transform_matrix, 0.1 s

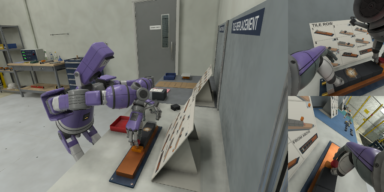R 598 -55 83, 0 0 -100, 29 -96 0, 28, tips 15 26 125, 23 69 125, 7 69 125, -10 40 66. L 532 135 101, 34 -40 -85, -92 -34 -21, 68, tips 15 -5 124, 24 -88 126, 6 -88 125, -10 -40 66. Base. Camera 1081 -535 561, -62 70 -35, 76 65 -5
right matrix: 0.957 0.291 0.000 0.598 0.291 -0.957 0.002 -0.055 0.000 -0.002 -1.000 0.083; gripper: 0.028; thumb: 0.015 0.026 0.125; index: 0.023 0.069 0.125; middle: 0.007 0.069 0.125; ring: -0.010 0.040 0.066
left matrix: 0.208 -0.915 0.345 0.532 -0.849 -0.344 -0.401 0.135 0.486 -0.209 -0.849 0.101; gripper: 0.068; thumb: 0.015 -0.005 0.124; index: 0.024 -0.088 0.126; middle: 0.006 -0.088 0.125; ring: -0.010 -0.040 0.066
base: 0.000 0.000 0.000

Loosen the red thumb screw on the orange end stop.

right matrix: 0.965 0.261 -0.002 0.597 0.261 -0.965 0.000 -0.054 -0.002 -0.001 -1.000 0.083; gripper: 0.022; thumb: 0.015 0.031 0.124; index: 0.023 0.066 0.125; middle: 0.006 0.068 0.125; ring: -0.010 0.040 0.065
left matrix: 0.207 -0.915 0.345 0.532 -0.849 -0.344 -0.401 0.134 0.486 -0.209 -0.849 0.101; thumb: 0.015 -0.005 0.125; index: 0.024 -0.089 0.126; ring: -0.010 -0.040 0.067
